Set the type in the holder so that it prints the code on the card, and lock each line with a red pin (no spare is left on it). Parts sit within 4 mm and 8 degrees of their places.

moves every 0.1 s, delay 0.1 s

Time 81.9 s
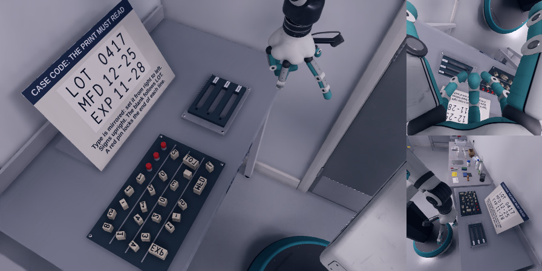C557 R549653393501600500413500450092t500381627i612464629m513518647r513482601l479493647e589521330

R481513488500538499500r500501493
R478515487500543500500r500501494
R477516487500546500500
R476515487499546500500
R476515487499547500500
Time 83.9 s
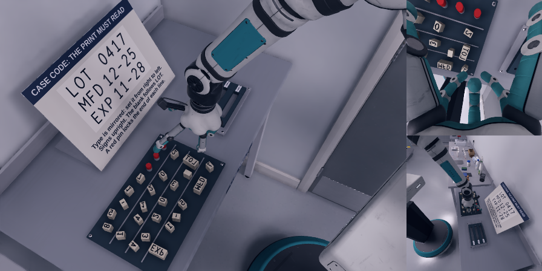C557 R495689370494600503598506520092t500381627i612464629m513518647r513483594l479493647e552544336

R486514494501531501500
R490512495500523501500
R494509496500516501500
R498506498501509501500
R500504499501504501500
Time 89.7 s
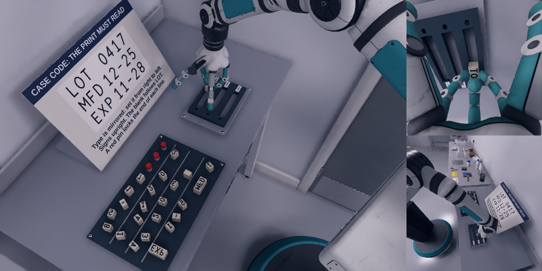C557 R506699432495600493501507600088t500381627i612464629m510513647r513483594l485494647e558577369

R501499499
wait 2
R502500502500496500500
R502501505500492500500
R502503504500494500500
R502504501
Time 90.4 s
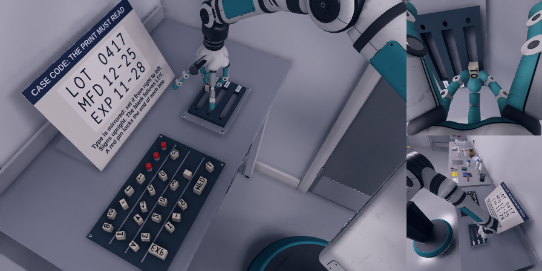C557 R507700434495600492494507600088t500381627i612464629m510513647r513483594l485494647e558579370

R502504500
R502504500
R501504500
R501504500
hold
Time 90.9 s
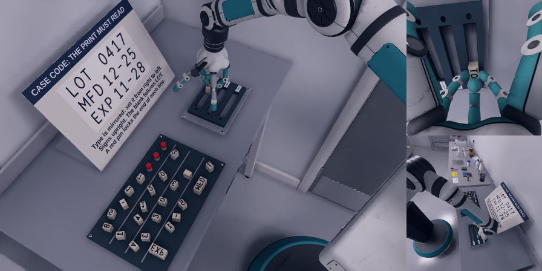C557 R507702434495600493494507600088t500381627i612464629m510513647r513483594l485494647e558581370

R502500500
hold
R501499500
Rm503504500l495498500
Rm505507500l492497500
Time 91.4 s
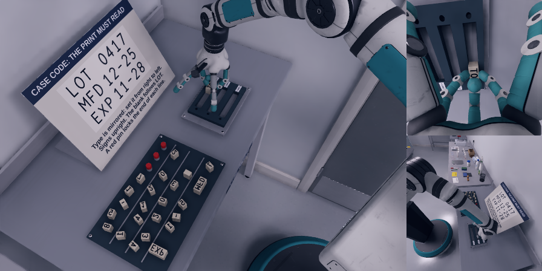C557 R507703434495600493494507600088t500381627i612464629m510513647r513483594l484493647e558582370

Rl492498500
Rl494499500
Rm500501500l499501500
Rm499499500l501501500
Rl502501500
hold
Rl501501500
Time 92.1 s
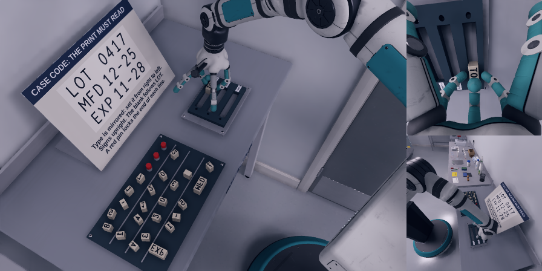C557 R507703434495600493494507600092t500381627i612464629m513518647r513483594l479493646e558581370

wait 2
R501494500
R501488499
R501482497
R501480493
R498481484500499500500
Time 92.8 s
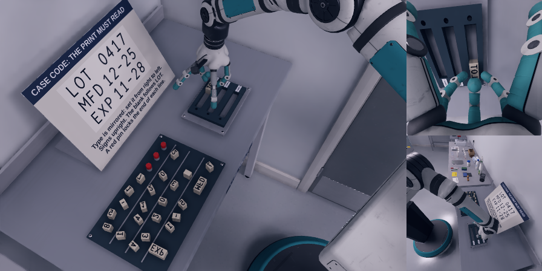C557 R507696432495600493494507600092t500381627i612464629m513518647r513483594l479493646e559576369

R495486472
R491491458
R490494448500499500500
R488496440
R488498437
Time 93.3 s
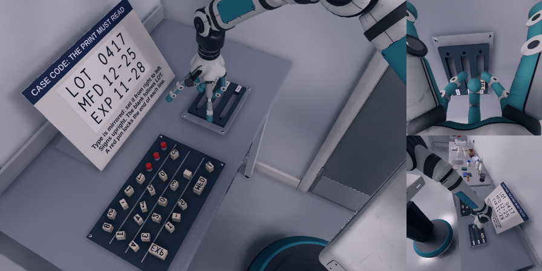C557 R501692406495600493492506599092t500381627i612464629m513518647r513483594l479493646e555561358

R488499437499499500500
R488499438
R489499439499499500500
R490499440
R490500445500499500500
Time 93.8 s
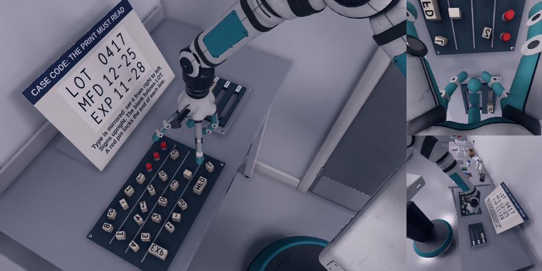C557 R494692374496600493490507599092t500381627i612464629m513518647r513483594l479493646e549551343

R491502451
R493506459
R495509467499499500500
R497509476
R499508484
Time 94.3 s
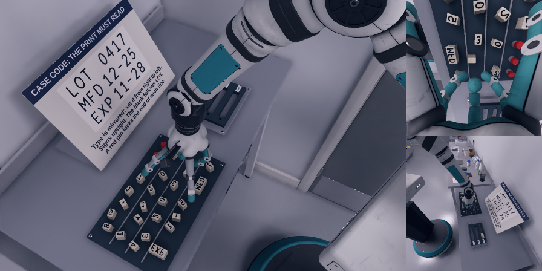C557 R490697355496600493489507599092t500381627i612464629m513518647r513483594l479493646e544550333

R500506491
R500504496
R501502499
R501500500
hold
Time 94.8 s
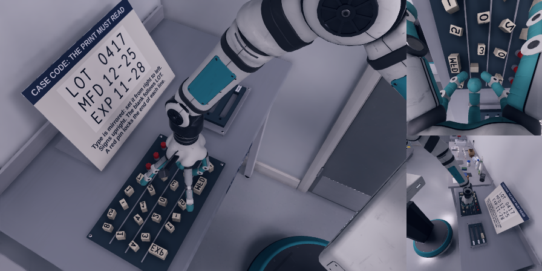C557 R490699354496600493489507599092t500381627i612464629m513518647r513483594l479493646e543551333

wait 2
R502504500
R502508501
R502511501
R501510501
R502508500
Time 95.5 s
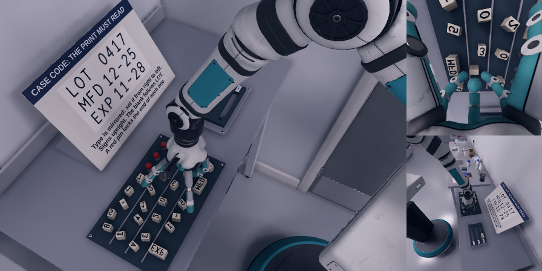C557 R490704354496600493489507599092t500381627i612464629m513518647r513483594l479493646e541554334

R501504500
hold
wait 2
Rm496495500l506502500
hold
hold
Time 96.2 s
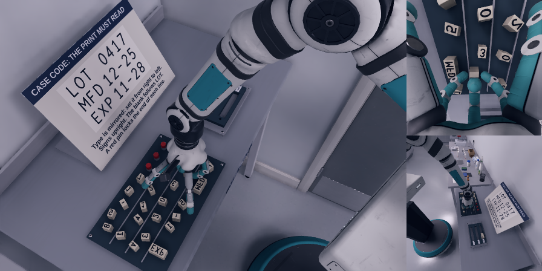C557 R490704354496600493489507599091t500381627i612464629m512516647r513483594l481494647e541555334

hold
Rm498497499l503501500
Rm497496499l504502499
Rm496495498l505502499
Rm495495498l505503498
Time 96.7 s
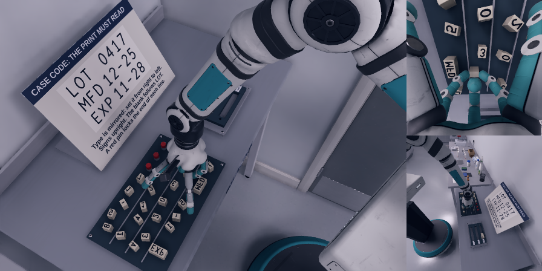C557 R490704354496600493489507599089t500381627i612464629m511514647r513483594l484494647e541555334

Rm494495497l506503497
Rm494495496l506504496
hold
hold
R502494500
R502487500
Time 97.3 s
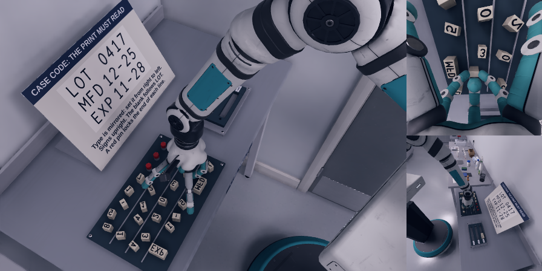C557 R490704354496600493489507599088t500381627i612464629m510513647r513483594l484494647e541555334

R502480502
R502477506
R504479517
R507483530
R510489546500499500500
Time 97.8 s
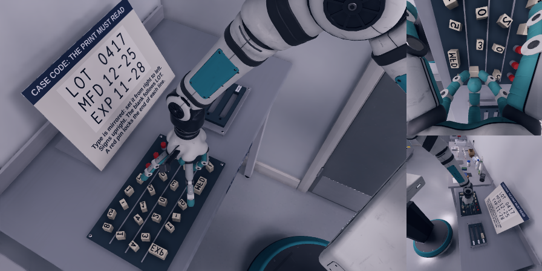C557 R491694361496600493489507599088t500381627i612464629m510513647r513483594l484494647e546549335

R512493558
R513497565
R513499567500499500500
R513499566
R513499564
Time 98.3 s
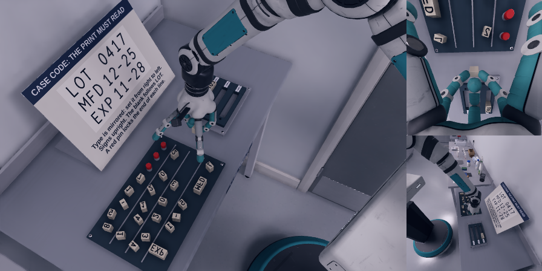C557 R497692391496600492487508599088t500381627i612464629m510513647r513483594l484494647e552557352

R512500560
R511502555501499500500
R509506545
R508509535
R506509525
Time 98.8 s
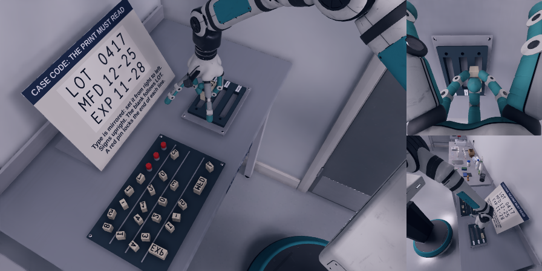C557 R502694420496600492486508599088t500381627i612464629m510513647r513483594l484494647e556570364

R504508517
R503507509
R502505504
R501502501
hold
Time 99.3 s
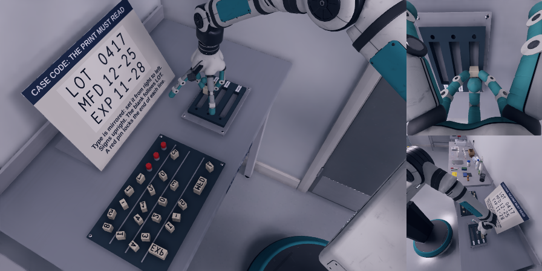C557 R503698427496600492486507599088t500381627i612464629m510513647r513483594l484494647e556575367

hold
hold
R501501501
R502502502
R503503502
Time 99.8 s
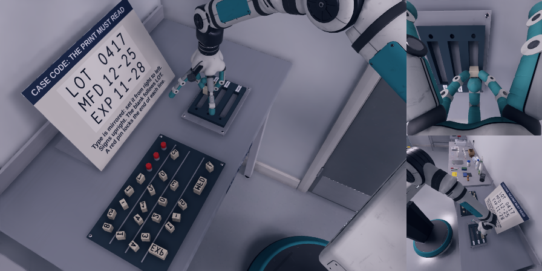C557 R503699428496600492486507599088t500381627i612464629m510513647r513483594l484494647e556576367

R502503502
R501504501
R501504500
R502505500
R502504500
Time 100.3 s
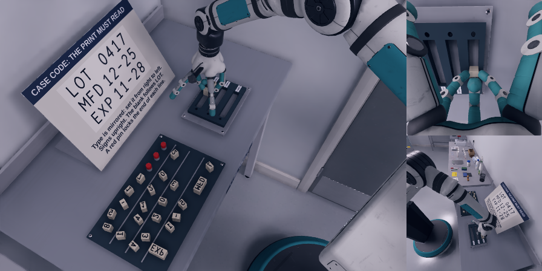C557 R504702428496600492486507599088t500381627i612464629m510512647r513483594l484494647e556578368

hold
hold
R501499500
hold
Rm503504500l495498500
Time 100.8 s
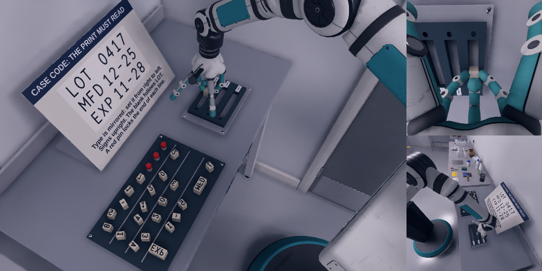C557 R504703428496600492486507599088t500381627i612464629m510512647r513483594l484494647e556579368

Rm505507500l492497500
Rl492498500
hold
Rm500501500l500501500
hold
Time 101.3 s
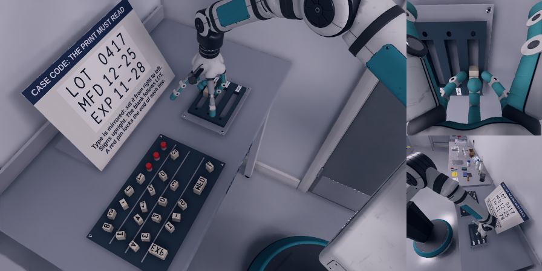C557 R504703428496600492486507599093t500381627i612464629m514518647r513483594l478493647e556579368

hold
Rm499499500
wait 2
R502494500
R502488499
R501483497
R499481493500501500500
R494482485500502500500
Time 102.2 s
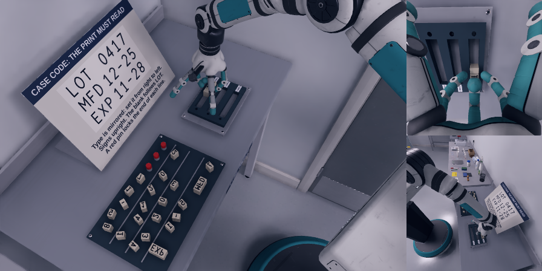C557 R504698428496600493486507599092t500381627i612464629m513518647r513483594l478493647e556574366

R490486474500503500500
R485491461500505500500
R481494450500506500500
R479497444499507500500
R478498443499507501500
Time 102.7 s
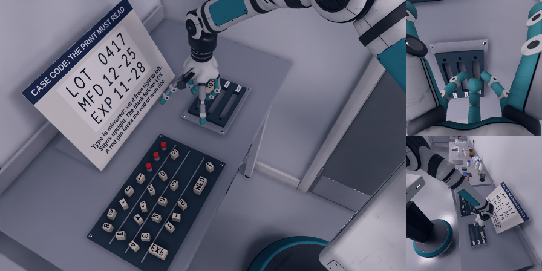C557 R494692405496600493496507600092t500381627i612464629m513518647r513483594l478493647e552562356

R477499442500507501500
R477499442500507500500
R478499443499507500500
R479499444499507500500
R481500448500506500500
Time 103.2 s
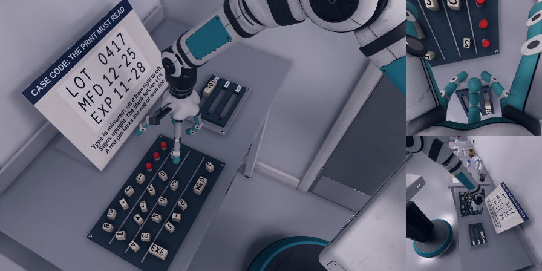C557 R483693378495600494508507599092t500381627i612464629m513518647r513483594l478493647e544556341

R482501453500505500500
R485505461499505501500
R488508468499504501500
R492510477
R494509485500501500500
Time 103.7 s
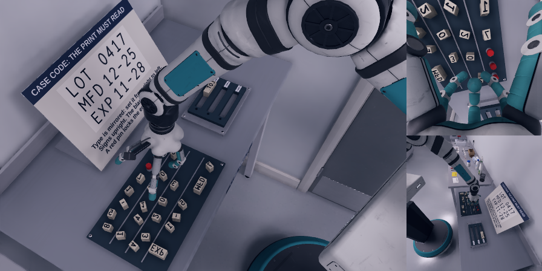C557 R473695356494600494517507598092t500381627i612464629m513518647r513483594l478493647e538557331

R497506492
R500504496
R501502499499501501500
hold
R501499501500500500500
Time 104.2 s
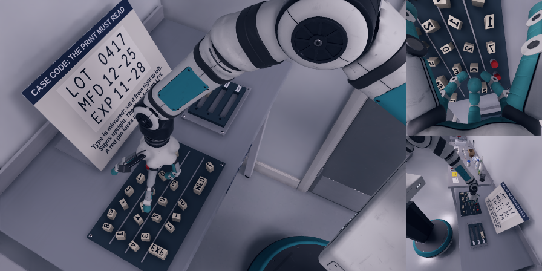C557 R472699353494600494519507598092t500381627i612464629m513518647r513483594l478493647e537558331

hold
hold
R502503500500499501500
R503508500500498501500
R503511500500499500500
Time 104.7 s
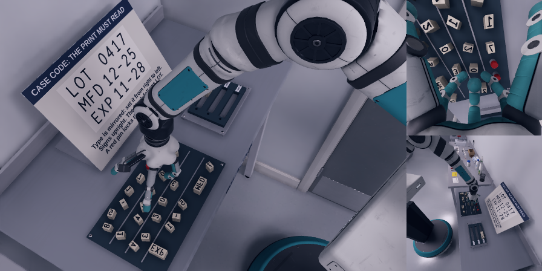C557 R472701353494600494517507598092t500381627i612464629m513518647r513483594l478493647e536560331

R501510500
R501507500
R501504500
hold
hold
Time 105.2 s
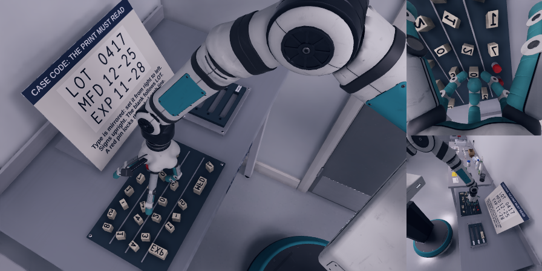C557 R472705353494600494517507598092t500381627i612464629m513518647r513483594l478493647e535562331

hold
R502499499m496495500l506502500
hold
hold
hold
Rm498498499l503501499
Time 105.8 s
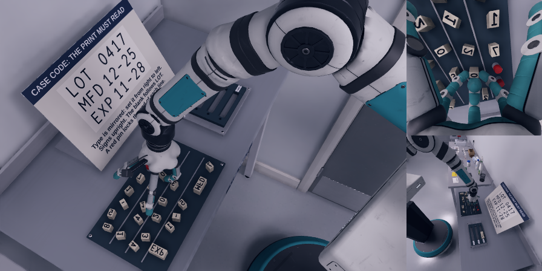C557 R472705353494600494517507598089t500381627i612464629m511514647r513483594l483494647e535562331

Rm497498498l505502498
Rm496497498l506503497
Rm496497497l507503497
Rm495496497l507504496
hold
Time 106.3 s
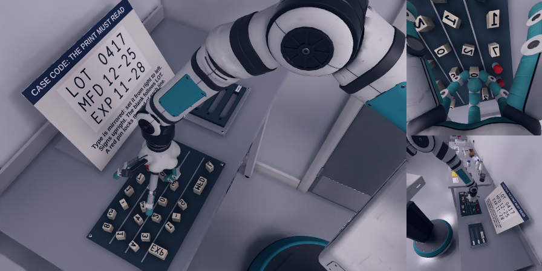C557 R472705353494600494517507598089t500381627i612464629m510514647r513483594l485494647e535562331

hold
R501493500
R502486501
R503480502
R504477506500499500500
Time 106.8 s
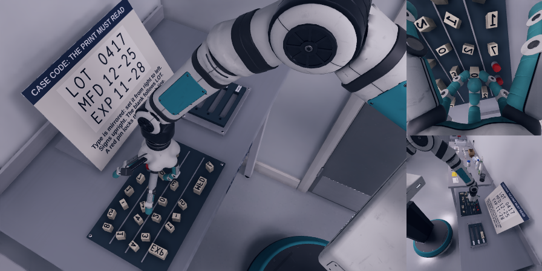C557 R472700353494600494517507598089t500381627i612464629m510514647r513483594l485495647e537559331

R508478517500497500500
R513483530500496500500
R520489545500494500500
R525493555500492500500
R527497562500491500500
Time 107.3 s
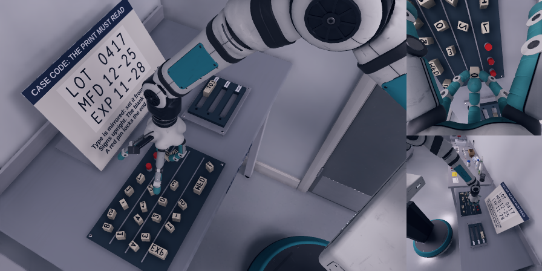C557 R480692372494600493508507599089t500381627i612464629m510514647r513483594l485495647e544555339

R527499564500491500500
R528500564500491500500
R527499563501492500500
R526500559501492500500
R524503552501493500500
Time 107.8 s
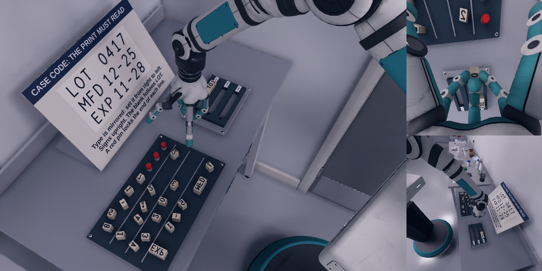C557 R493692403495600492493507599089t500381627i612464629m510514647r513483594l485495647e552563356

R519507543501494500500
R515510535501495500500
R511510525500497500500
R507509517500498500500
R504507508
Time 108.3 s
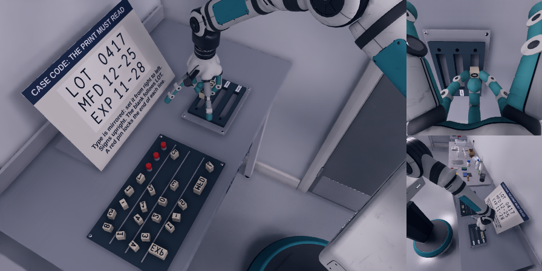C557 R501697422496600491484508598089t500381627i612464629m510514647r513483594l485495647e555573365

R503504503501499500500
R502502501
hold
hold
hold
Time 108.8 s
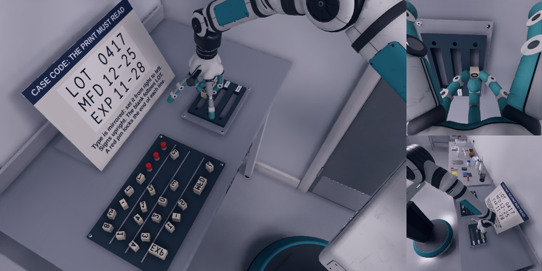C557 R502699424496600492482507598089t500381627i612464629m510514647r513483594l485495647e555574366

R502500501
R502501503500499501500
R502502503500498501500
R502503502
R502504500
R502505499
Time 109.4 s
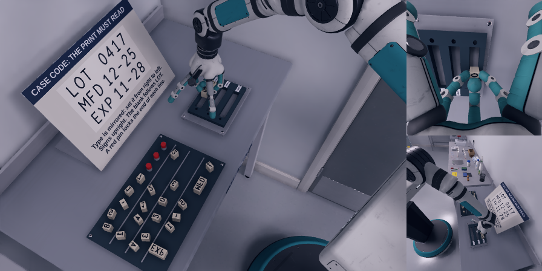C557 R502701425495600492480507598089t500381627i612464629m510514647r513483594l485494646e555576366

R501505500
R501504500
hold
hold
hold
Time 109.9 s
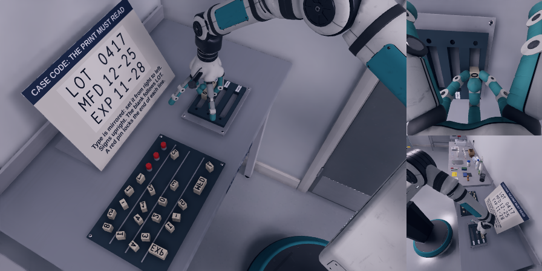C557 R502703425495600492481507598089t500381627i612464629m511514647r513483594l485494646e555577367

Rm504506500l492497500
Rm505507500
Rl492497500
Rm502503500l495499500
Rm499500500l499501500
Rm499498500l501501500
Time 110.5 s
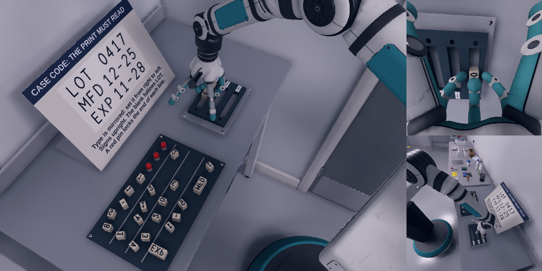C557 R502703425495600492481507598093t500381627i612464629m514519647r513483594l478492646e555577367

Rm499498500
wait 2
R501494500
R501488500
R501482498
R499480493500501500500
R494481484500502500500
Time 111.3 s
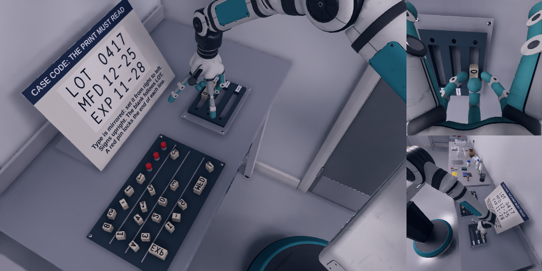C557 R502698424495600492481507598092t500381627i612464629m514518647r513483594l478493646e556572365

R490486473500503500500
R484491460500504500500
R479494449500504500500
R476497442500505500500
R476498440500506500500
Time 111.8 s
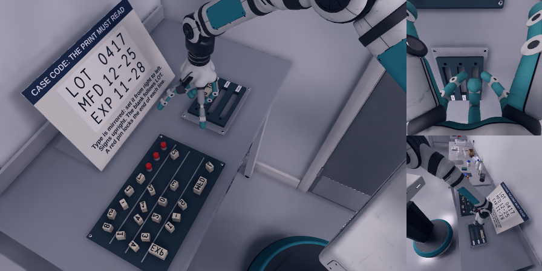C557 R492692402495600493488506599092t500381627i612464629m514518647r513483594l478493646e550561354

R477499439499506500500
R477499440499505500500
R477499441499505500500
R477498440499506500500
R477498440500506500500
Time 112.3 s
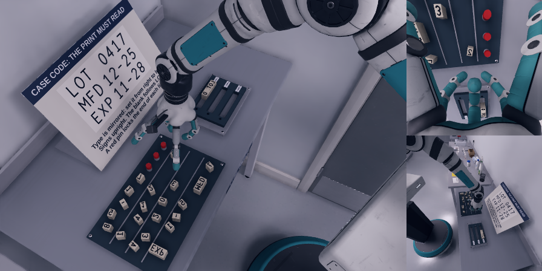C557 R480693372495600493498507600092t500381627i612464629m514518647r513483594l478493646e543556338

R477499440500505500500
R477499440499505501500
R478499442499506501500
R480500446499505500500
R482502452499504500500
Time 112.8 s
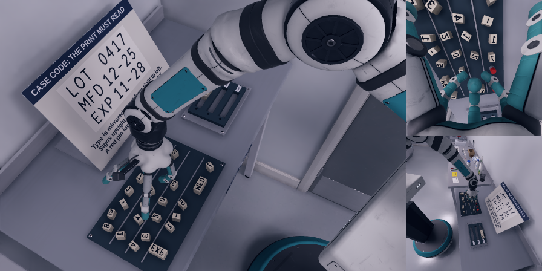C557 R467692341494600494509506599092t500381627i612464629m514518647r513483594l478493646e536555322

R485505461500504500500
R488508469500503501500
R492509477499502501500
R495508485
R497506492500501500500
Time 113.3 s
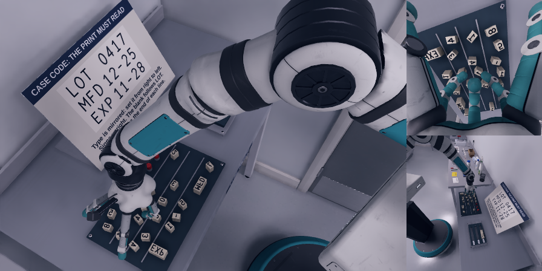C557 R459697323494600494514507599092t500381627i612464629m514518647r513483594l478493646e531559314

R499504496
hold
R501500500
hold
hold
